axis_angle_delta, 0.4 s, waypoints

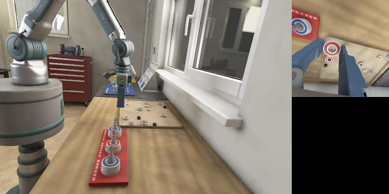R 404 -311 918, 5 10 -99, 39 91 11, 46. Base. Camera 115 -991 1156, 51 81 -27, 86 -51 9

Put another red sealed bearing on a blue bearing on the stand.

position: -6.3 -10.1 -0.2; rotation: -0.76 0.65 0.03 0.6; gripper: 3.6
base: 0.0 0.0 0.0
